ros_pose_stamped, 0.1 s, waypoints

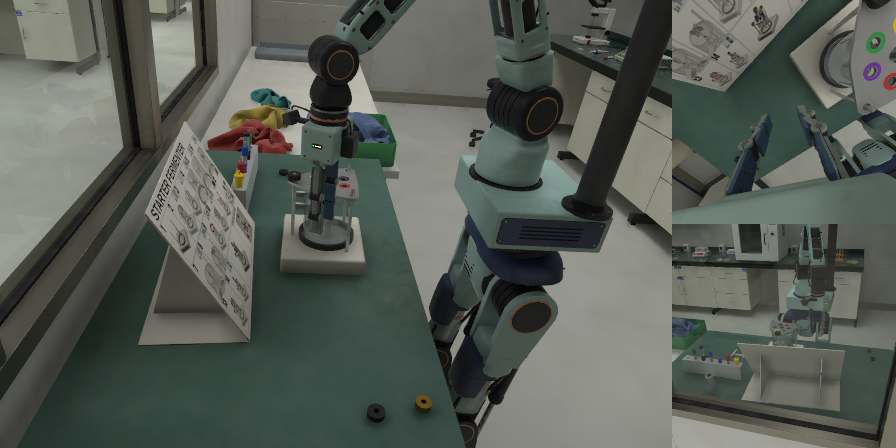R 413 131 195, 0 -1 -100, -38 -92 1, 46. Base. Camera 451 933 642, -7 -86 -50, -100 4 8
pose: {position: {x: 0.4133, y: 0.1307, z: 0.1951}, orientation: {x: 0.981, y: -0.195, z: -0.001, w: 0.003}}
gripper: {position: 0.0464}
base: {forward: 0.0000, left: 0.0000, turn_left: 0.000}

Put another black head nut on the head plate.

pose: {position: {x: 0.4056, y: 0.1556, z: 0.1884}, orientation: {x: 0.988, y: -0.151, z: 0.000, w: 0.002}}
base: {forward: -0.0004, left: -0.0001, turn_left: 0.000}
